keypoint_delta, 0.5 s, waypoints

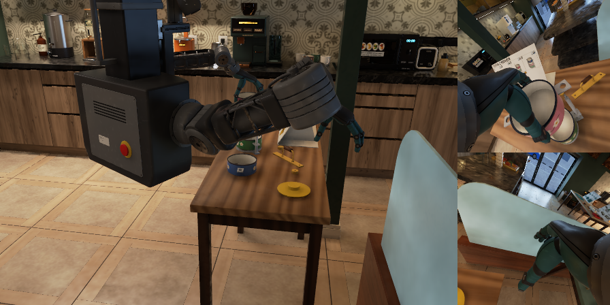R 315 385 1034, 5 99 14, 90 1 -43, 96, tips 15 -12 123, 21 106 124, 4 106 125, -13 107 122. L 92 414 1661, 8 100 4, -92 9 -38, 96, tips 15 18 120, 21 -113 121, 4 -112 123, -13 -108 121. Base. Camera 1438, 0 38 93, 100 0 0

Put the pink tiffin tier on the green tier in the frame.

R500500500 L503542514499500498498501501t499493501i499513505m501506501r501504501 B500500500
